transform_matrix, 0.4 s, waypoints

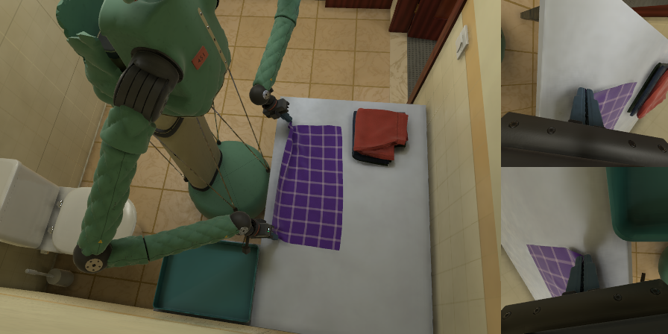R 466 -384 29, 57 11 -82, -80 -16 -58, 2. L 360 150 29, 58 6 -82, 80 18 58, 2. Base. Camera 645 -665 1547, -23 33 -92, 94 33 -11
right matrix: 0.195 -0.801 0.566 0.466 -0.981 -0.163 0.108 -0.384 0.006 -0.576 -0.817 0.029; gripper: 0.002
left matrix: -0.186 0.797 0.575 0.360 0.981 0.182 0.065 0.150 -0.053 0.577 -0.815 0.029; gripper: 0.002
base: 0.000 0.000 0.000

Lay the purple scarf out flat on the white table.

right matrix: 0.196 -0.801 0.565 0.465 -0.981 -0.164 0.108 -0.384 0.006 -0.575 -0.818 0.027; gripper: 0.000
left matrix: -0.186 0.797 0.575 0.357 0.981 0.183 0.064 0.149 -0.054 0.576 -0.816 0.027; gripper: 0.000
